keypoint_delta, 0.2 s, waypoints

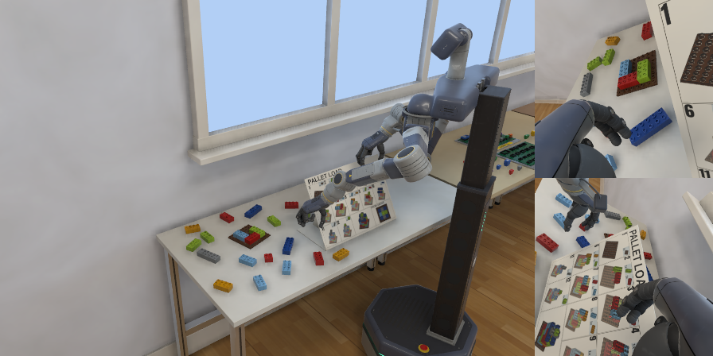R 421 847 1780, 0 100 0, -99 0 -16, 53, tips 15 13 124, 23 80 125, 7 81 125, -10 41 66, -21 39 59. L 164 1000 1561, 0 100 0, 97 0 -23, 52, tips 15 -13 124, 24 -80 125, 7 -80 125, -10 -40 66, -21 -39 60. Base. Camera 1917, 0 46 89, 100 1 0

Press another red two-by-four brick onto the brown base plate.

R492498504496501500505501501t500500500i500501500m500500500r500500500l500500500 L499501500497499500505499498t500500500r500500500l499500499 B500500500
